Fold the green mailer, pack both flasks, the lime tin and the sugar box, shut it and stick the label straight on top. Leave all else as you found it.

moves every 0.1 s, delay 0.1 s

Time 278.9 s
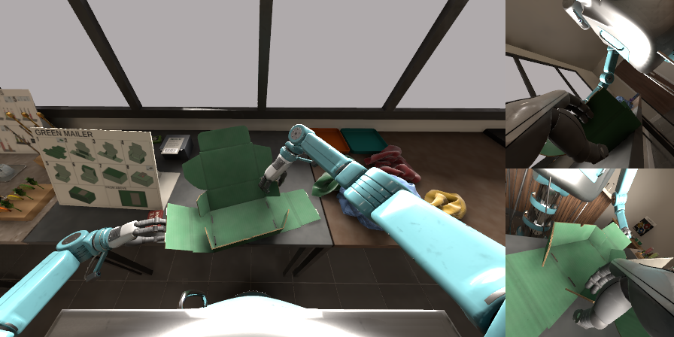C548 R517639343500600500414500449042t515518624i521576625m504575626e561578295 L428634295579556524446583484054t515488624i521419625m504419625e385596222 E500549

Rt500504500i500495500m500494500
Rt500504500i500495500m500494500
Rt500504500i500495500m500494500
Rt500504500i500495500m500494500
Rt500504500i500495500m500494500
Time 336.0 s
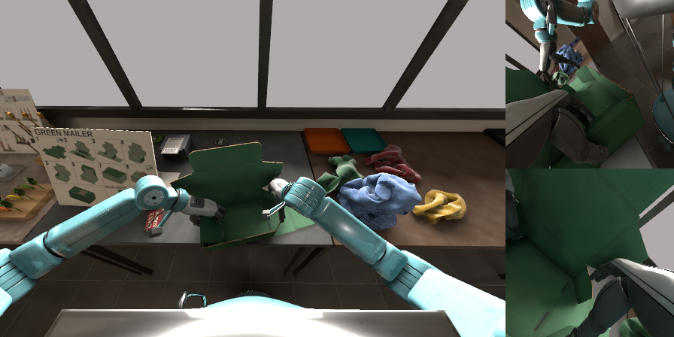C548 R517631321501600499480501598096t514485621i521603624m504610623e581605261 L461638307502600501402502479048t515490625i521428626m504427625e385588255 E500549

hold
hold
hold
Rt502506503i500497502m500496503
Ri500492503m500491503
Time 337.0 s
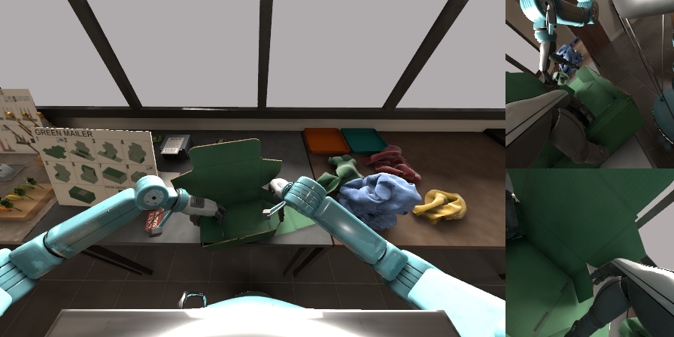C548 R517630321501600499480501598096t514489623i521605624m504600625e581605261 L461638307502600501402502479048t515490625i521428626m504427625e385588255 E500549

Rt501504501
hold
Ri500499500m500499500
Rt501511503i500493502m500495500
Rt502524504i500485504m500491500 Lt500498500i500502500
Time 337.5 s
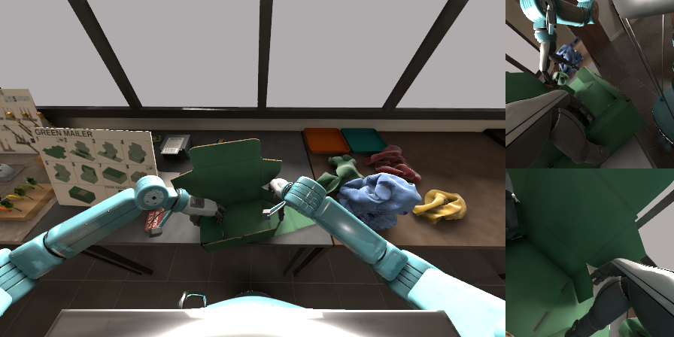C548 R517630321501600499480501598095t514492624i521606624m504600625e581605261 L461638307502600501402502479048t515490625i521428626m504427625e385588255 E500549

Rm500491500 L497502500t500492500i500507499m500503500
Rt501519500i500486503m500495500 L494503499500499501500t501482498i500513497m500506499
Rt500508499i500494501m500497500 L491505499499498502500t501479497i500515496m500507498
Rt500498499i500499500m499500500 L491505499499498501500t501486498i500511497m500504499
Rt500489499i500502500m500502500 L494503499t501486497i499513497m500507499
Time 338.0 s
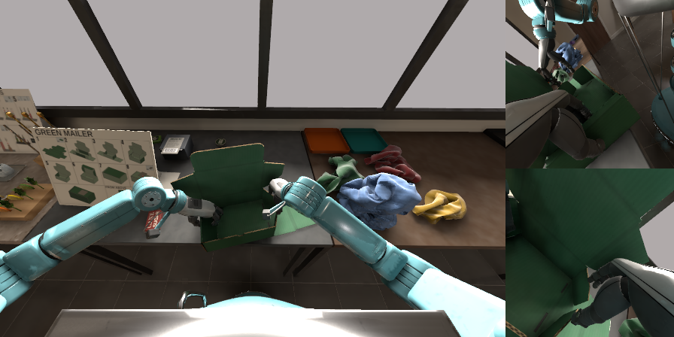C548 R517630321500600499480501598063t515515627i521595627m504591625e581605261 L459640307500600500403500477026t515476623i521437624m504433624e384588254 E500549

Rt500487499i500503499m500507500 L498501500500499501500t501489498i499512497m500507500
Rt501487499i500499500m500507500 Lt501489497i499513496m500508499
Rt502488499i501499500 L501500500500500500500t501489497i500510497m500506499
Rt502492499i501499500m500503500 Lt500493499i500505500m500503500
Lm500502500
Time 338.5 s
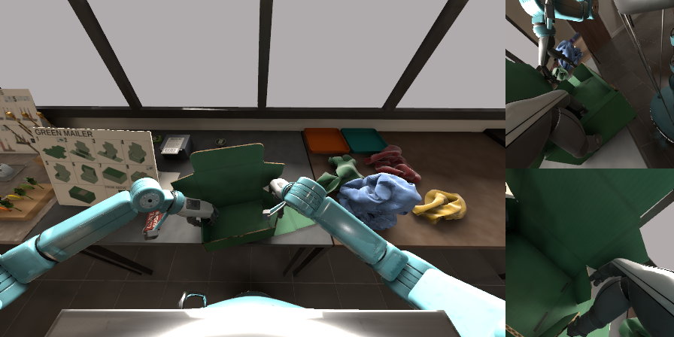C548 R517630321500600500480501598085t515499625i520599626m504598625e581605261 L457640306500600500403500476011t515470623i521445623m504442623e383587254 E500549

Lt500495500m500501501
Rt500498500i501499500 L500501500t501485496i499512495m500504499
L499501500t502479493i499515493m500505498
L498501500t502476492i499517493m500507498
Rt501499500i500499500 L498500500t502476491i500518492m500507498
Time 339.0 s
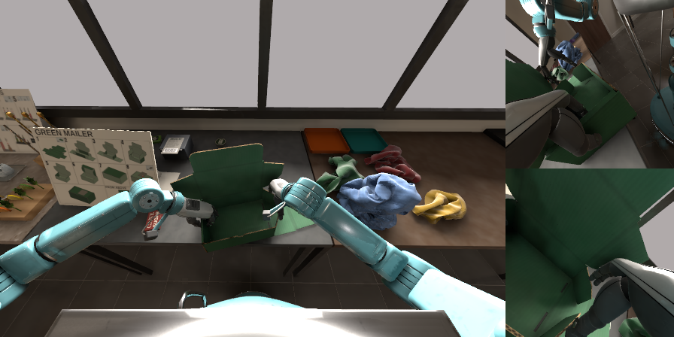C548 R517631321500600500480500598089t514496625i521600625m504599625e581605261 L457640306500600500403500476007t515468623i520447623m504445623e383587253 E500549

L498500501t502477491i501519492m501507498
Rt501500500 L498501501t504475490i502521490m501508497
Rt500501500 Lt504474490m501509497
L498501500m500509496
Ri501498501
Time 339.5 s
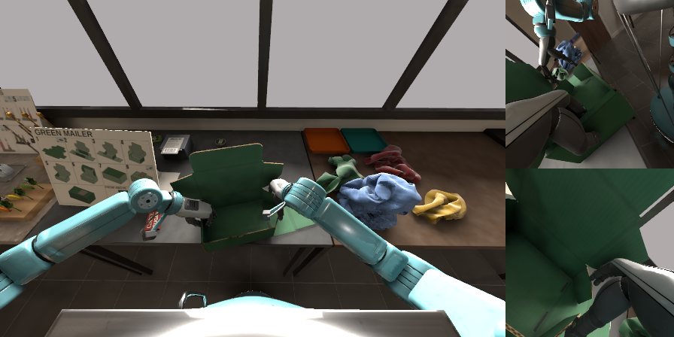C548 R517631321500600500480501598089t515495625i520600625m504599625e581605260 L456641306500600500403500476003t515466623i521448624m505447624e382587253 E500549

hold
Rt500499500i501498501
hold
L499502500
Rt500502500i500497501 L499503500
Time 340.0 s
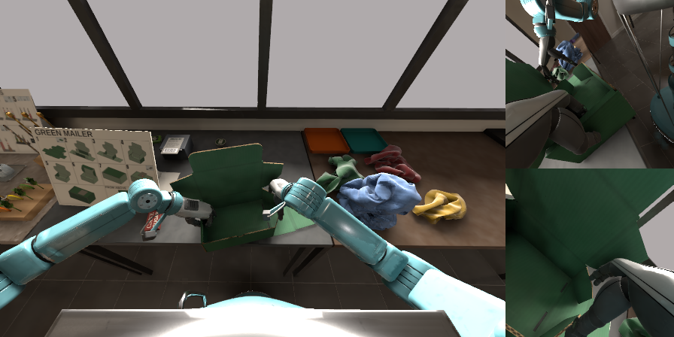C548 R517631321500600500480500598090t515495625i521601625m504599625e581605261 L456641306500600500403500476003t515466623i521448624m504447624e382587253 E500549

Rt500506501i500495501m500499500 L499504500
Ri500494501 L499504500
Ri500495501
Rt501500500i500497501
Rt501499500i500499501 Lt502475490m501509495
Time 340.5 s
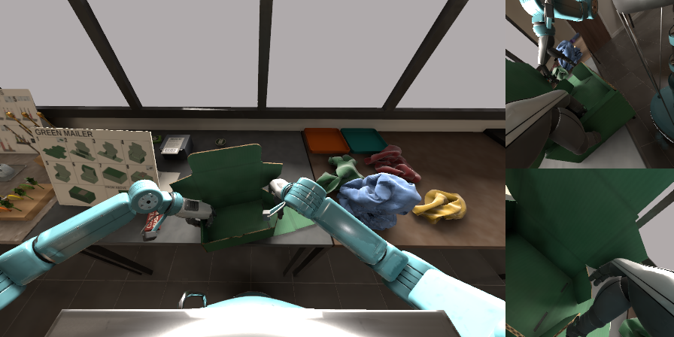C548 R517631321500600500480500598085t515499626i521599625m504598625e581606261 L456641306500600500403500476003t515466623i521448624m504447624e382587253 E500549

Rt501498499i500499500m500501500
Rt500497499
hold
hold
hold
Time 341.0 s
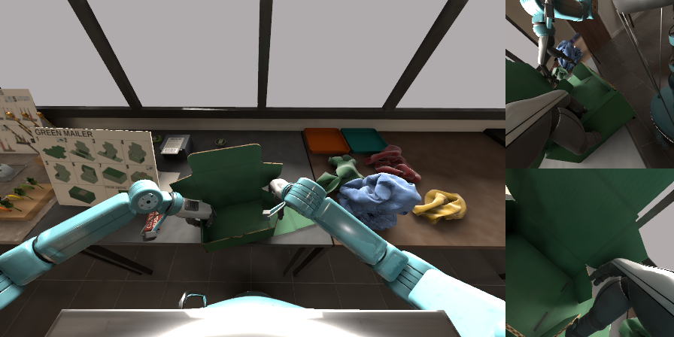C548 R517631321500600500480500598089t515496625i521601625m504599625e581606261 L456641306500600500403500476003t515466623i521448624m504448624e382587253 E500549

Ri500498501
Rt500499500 Lt501486495i499511495m500505497
L500502500t500499500i500501500m500501500
Rm500501500 L501501501t500501500i500499500m500499500
L502501501t500501500i500498500m500498500
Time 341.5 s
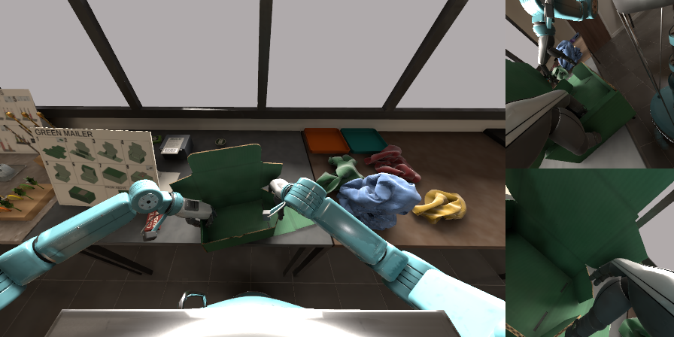C548 R517631321500600500480500598090t515495625i520601625m504599625e581605261 L456641306500600500403500476007t515468624i521447625m504447624e382587253 E500549

L502500501t500501500i500498500m500498500
Ri501498500 L501500501t500501500i500498500m500497500
Lt500506500i500488500m500489500
Lt500510500i500483500m500487500
Lt500511500i500482499m500484500
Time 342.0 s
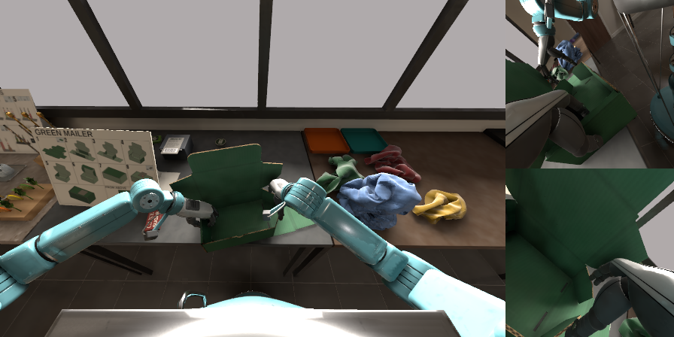C548 R517631321500600500480500598091t515495625i521601625m504600625e581605261 L457641306500600500403500476019t515473624i521439625m504439624e383587253 E500549

Lt500504500i500488499m500487500
Lt500498500i500499500m500491501
L499501501i500504501
Lm500500501
Li500505501m500505501
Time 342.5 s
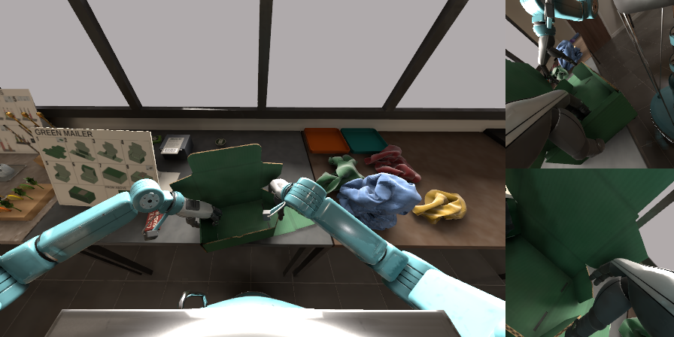C548 R517631321500600500480501598091t515495625i521601625m504600625e581605261 L457641306500600500403500476037t515477624i521428625m504423625e383587253 E500549

L500501500i500504500m500507500
Li500504500
Lm500503500
Li500503499
hold
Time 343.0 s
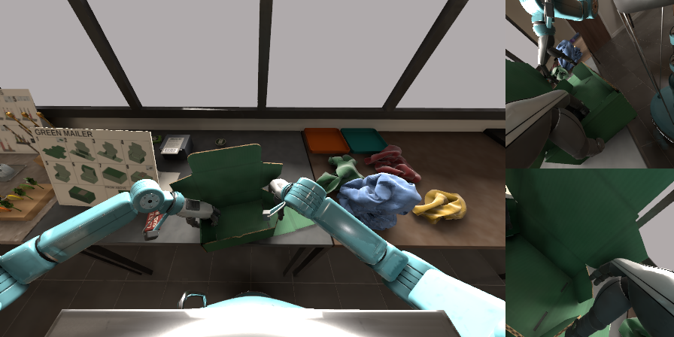C548 R517631321500600500480500598091t515495625i521601625m504600625e581605261 L457641306500600500403500476032t515477624i521430626m504429625e383587253 E500549

L499501500500500499500i500503500m500502500
L497507500502500493500t500497501i500501500m500505500
L494514499503501486500i500501500m500505500
L492514498504500483500t500496501i500499500m500500499
L492509499504500484500t500494500m500499500
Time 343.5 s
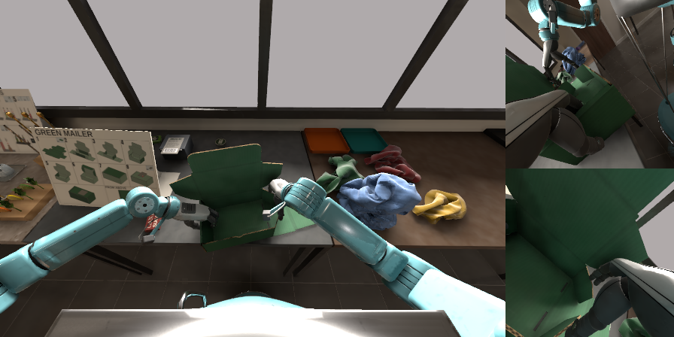C548 R517631321500600500480500598091t515495625i521601625m504600625e581605261 L456645306516599504404517477027t515474625i521432625m504433626e381587247 E500549

L495505500503500490500t500494500
Lt500494499
Lt500494500
Lt500495500
Lt500496500
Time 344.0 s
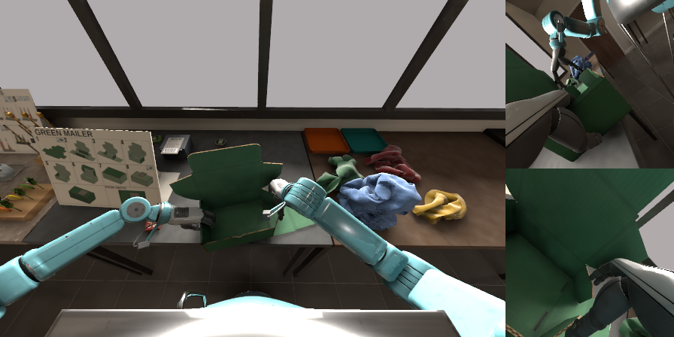C548 R517631321500600500480500598091t515495625i521601625m504600625e581605261 L455646306525597506406526477020t515466625i521430626m504431626e380588244 E500549

Lt500495500
Lt500495498i500504499m500503499
Lt501485494i499512497m500507498
Lt503475488i499519494m500510496
Lt504471485i499519493m500510496
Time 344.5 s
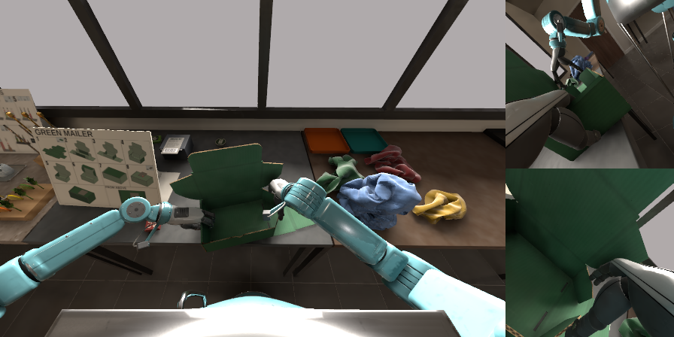C548 R517631321500600500480501598090t514495625i521601625m504600625e581605261 L454647306524597506406525477009t515460623i521437624m504436624e380588244 E500549

Lt504473487i500514495
Lm500504499
L502498501
hold
hold
L502500501
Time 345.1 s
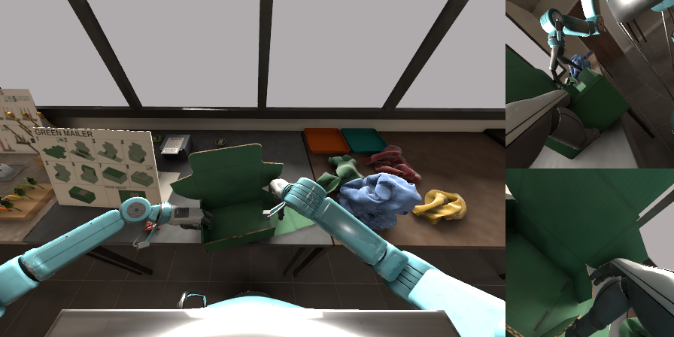C548 R517631321500600500480501598090t514495625i521601625m504600625e581605261 L454647306523597506406524477005t516459623i521440623m504439623e380587245 E500549

L501502500
L502504500
L502505501500500498500
L502506500
L501508500
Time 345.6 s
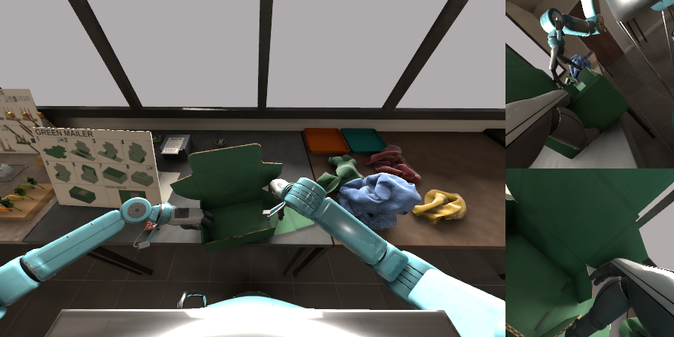C548 R517631321500600500480501598091t514495625i521601625m504600625e581606261 L454648306524597506406525477004t516459623i521440623m504439623e380588245 E500549

hold
Li499513495m500504498
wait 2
R501496498 L502506500
R501487497 L502505499
R502480499t501499500i500499501 L501504500
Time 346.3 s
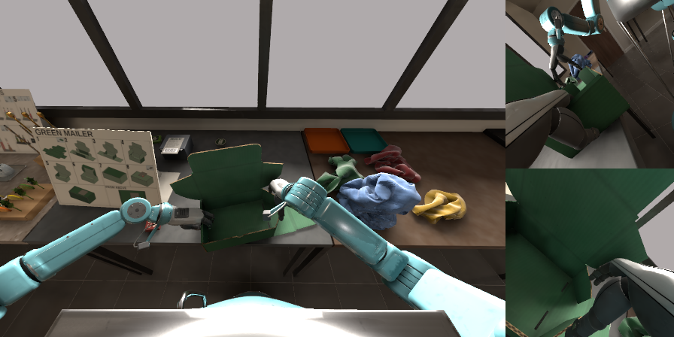C548 R517629320501600499480502598090t515495625i521600625m504600625e581605261 L454648306524597506406524477004t516458622i521440623m504439623e380588245 E500549

R502479500 L501503500
R501487499 L501502500
hold
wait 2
Rt505503501i500503499m500501500
Rt531520501i501510496m500509499
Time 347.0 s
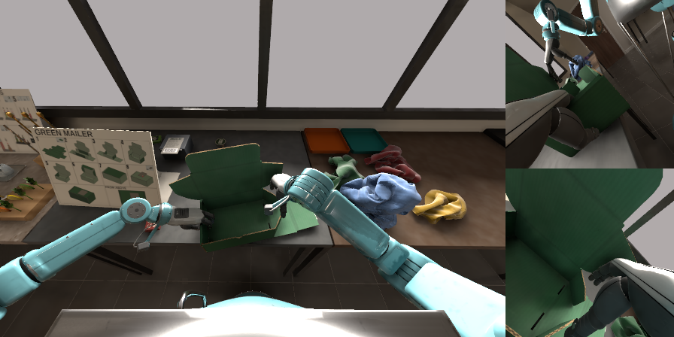C548 R518623319501600498480502598091t515494625i521600626m504600625e580604264 L454648306525597506406525477004t515458622i521439623m504438623e380588244 E500549

Rt554549488i503529485m500525496
Rt553575469i505536477m500538488
Rt521586453i504532476m500542479
Rt490568459
Rt478539476i501509490
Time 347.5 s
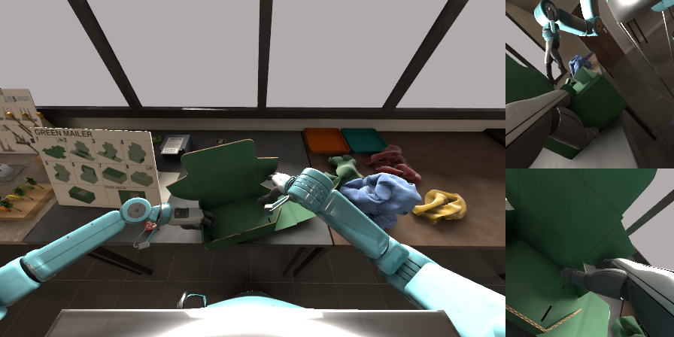C548 R518623319501600498480503598048t578577590i526638603m504644611e580604264 L454648306525597506406526477004t516457622i521438624m504438623e380588244 E500549

Rt485513494i499499501m500503497
Rt494495505i495477519m500483512
Rt494480512i490446530m500429519 Lt502478489i499516494m501505498
Rt484466511i492418523m501399487
Rt472456502i496430509m502415459
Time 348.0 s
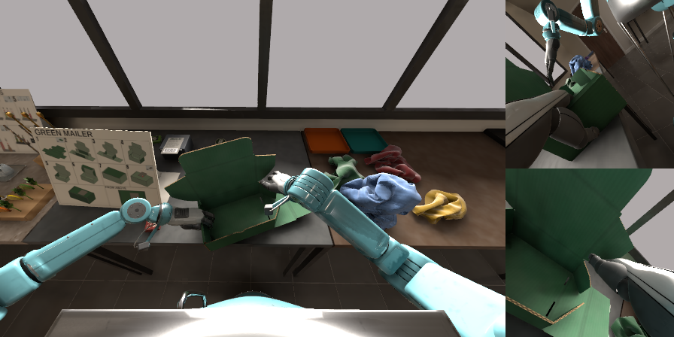C548 R518623319501600498480502598003t554590585i519609623m504608625e580604264 L454648306525597506406526477004t516457622i521438624m504438623e380588244 E500549

Rt472461494m501459456
Rt479473493
Rt490488497
Rt495495498i500498500m501500494
R495500497501496500500i500495499e502498502
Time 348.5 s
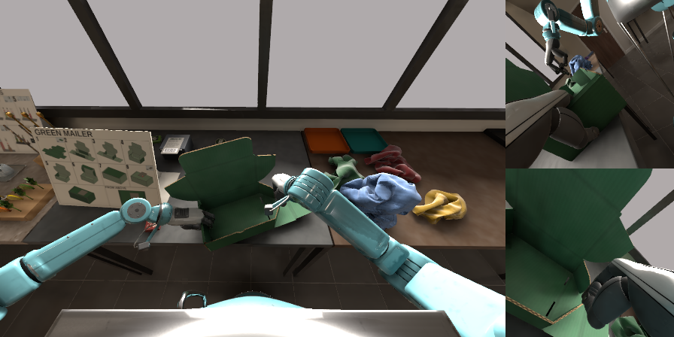C548 R518623319501600498480502598000t524546582i517552625m505544579e580604263 L454648306525597506406526477004t516457622i520438624m505438623e380588244 E500549

R486499492503490501500
R479498488504484501500t499499499i500497499
R477498487504482501500
R477497487505482501500
R478496486505482501500
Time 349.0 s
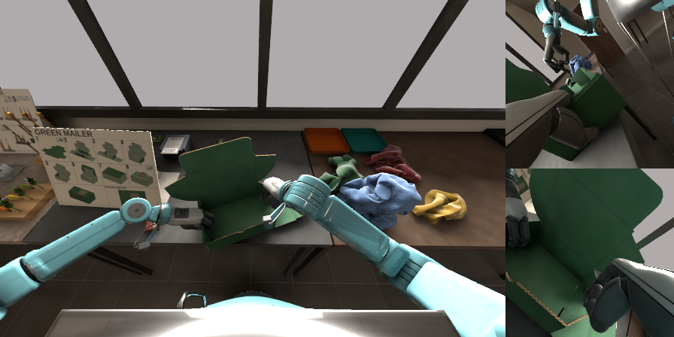C548 R509622315500600504458496591000t521544580i517547624m506544574e581604264 L454648306525597506406526477004t516457622i520438624m505438623e380588244 E500549

R478496487504482501500
R478496489504482501500
R477496489505482502500
R477496489505482502500
R477497488504482501500
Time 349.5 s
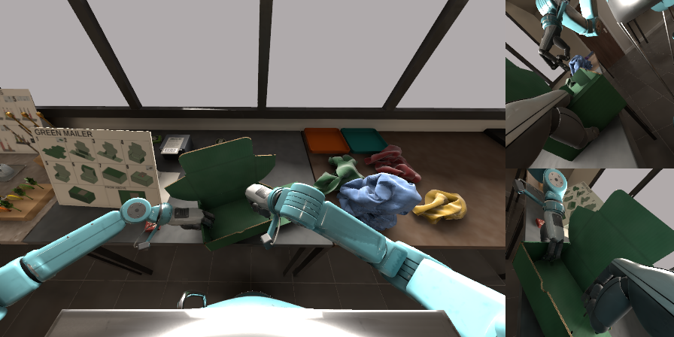C548 R497620308495599512431488572000t521544580i517548624m506544574e580603266 L455648306525597506406526477004t516457622i520438624m505438623e380588244 E500549

R478498488504483501500
R478499489504483502500
R478501490504482503500
R478503492503482503500
R478504493503482504500
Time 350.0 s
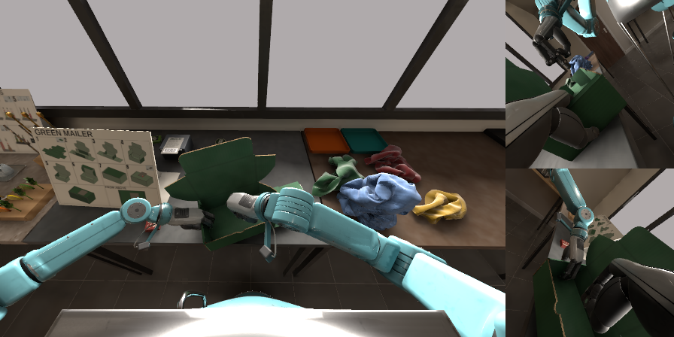C548 R485619302488598517413481545000t521544580i517548624m506544574e578602269 L454648306525597506406526477004t516457622i520438624m505438623e380588244 E500549

R478504494502482504500
R478505494502482504500
R478505494502482504500
R477505494503482504500
R477506494503482503500
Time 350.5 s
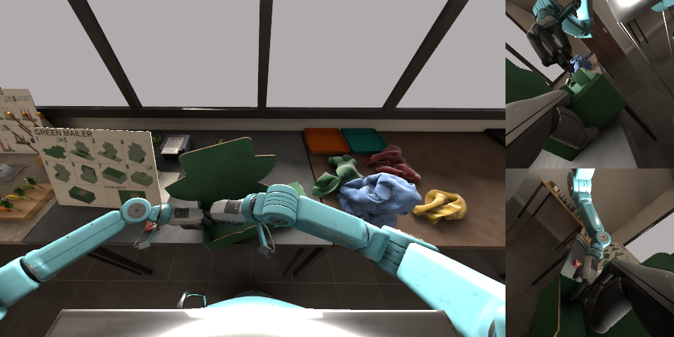C548 R474621299477596516405474516000t521544580i517548624m506544574e576599273 L454648306525597506406526477004t516457622i520438624m505438623e380588244 E500549

R478506494502482503500
R478506494502482504500 Lt501478489
R479506494502482504500
R484504496502486503500e489490513
R492501498
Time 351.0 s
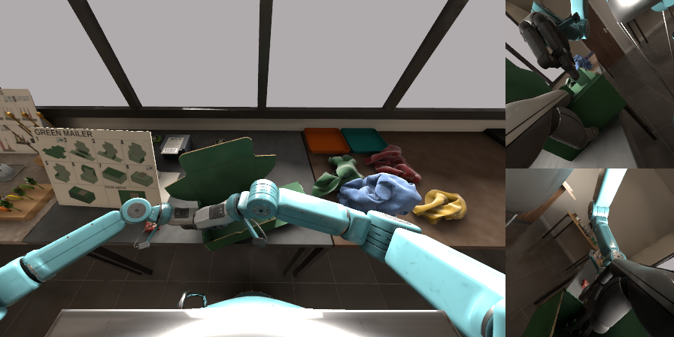C548 R460625295466593510407468481000t521544580i517548624m506544574e568593282 L454648306525597506406526477004t516457622i520438624m505438623e380588244 E500549

hold
hold
hold
R502504501
R503508502
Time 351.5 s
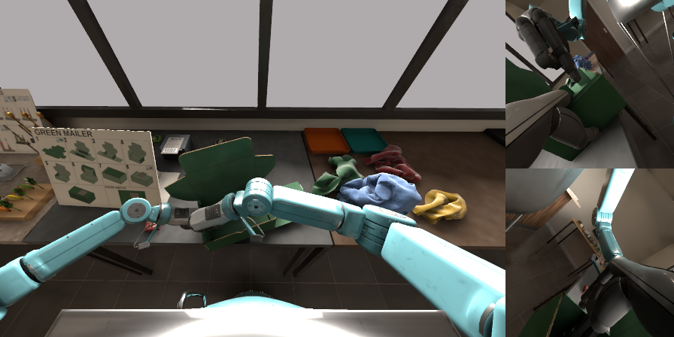C548 R459625295465593510408468478000t521544580i517548624m506544574e567593283 L454647306525597506406526477004t516457622i520438624m505438623e380588244 E500549

R502508501
R500507501
R500507500
R500507500
R500506500i500499500
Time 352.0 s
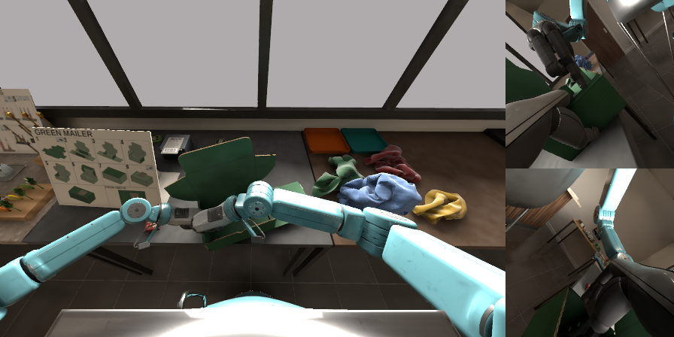C548 R460628296464593510408467478000t521544580i517547624m506544574e568594282 L454648306525597506406526477004t516457622i520438624m505438623e380588244 E500549

R500508500
hold
Ri500501500
Ri500502501 Lt501479490i500517494
hold
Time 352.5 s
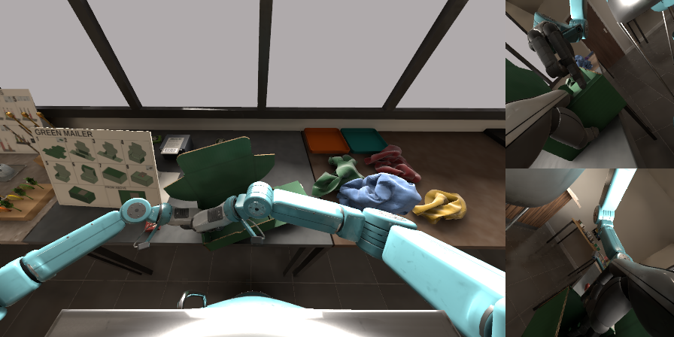C548 R460628296464593510408467478000t521544580i518546624m506544574e568594282 L454648306525597506406526477004t516457622i520438624m505438623e380588244 E500549

hold
Ri499502501 Lt500484492i500512495m499503499
Lt499487495i500510497m499502500
Lt499490496i500508497m500501500
Lt499491497i500507498m500500501
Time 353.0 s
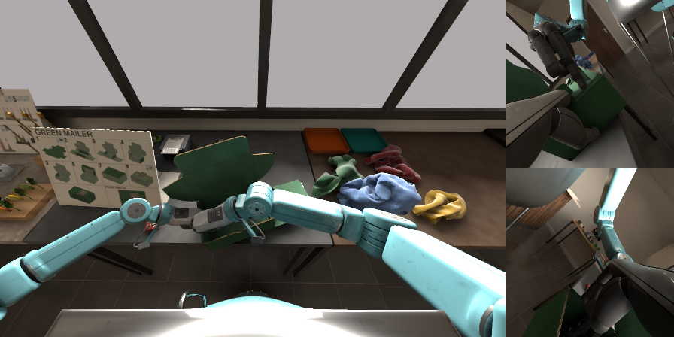C548 R460628296464593510408467478000t521544580i517549625m506544574e568594282 L454647306525597506406526477005t515458623i521438624m504438623e380588244 E500549

Lt499492497m500499500
Lt499493497i500506498
Ri500499500 Lt499494498i500505499
R501509502 Lt499493498i500506498m501501500
R501510502
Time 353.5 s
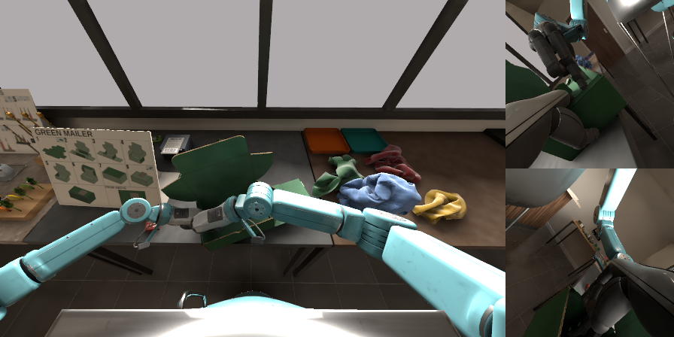C548 R460629296464593510408467478000t521544580i517550625m506544574e568594282 L454648306525597506406526477006t515458623i521438624m504437623e380588244 E500549

R502510502i500498499
R502510502 Lm500501500
Ri500499500
Lt499494498
hold
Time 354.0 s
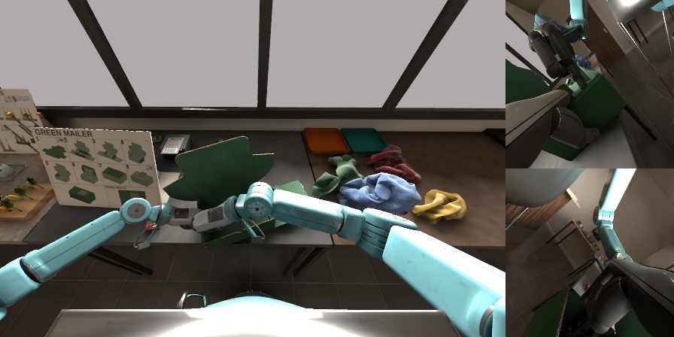C548 R460629296463593509409466478000t521544580i517548625m506544574e568594282 L454648306525597506406526477005t515458623i521438624m504438624e380588244 E500549

hold
R502508502500492498500i500499500
R502506503500484498500
R501505503500481498500i500497499
R500505501501481499500
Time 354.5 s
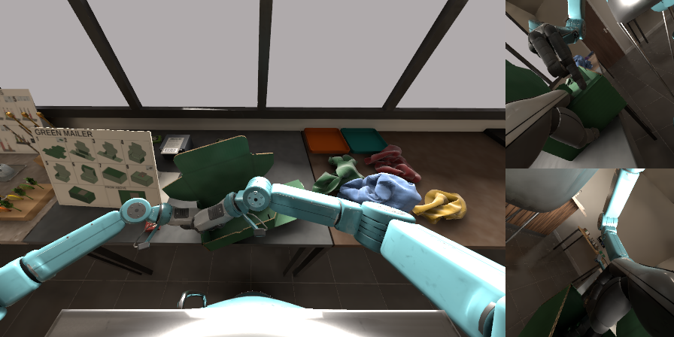C548 R460628296463593503414467462000t521544580i517549625m506544574e565591285 L454648306525597506406526477005t515458623i521438624m504438624e380588244 E500549

R499505501501481499500
R499505500500481499500i500497499
R500505500500482499500
R500505499500485499500i500498499
R500505499500491499500
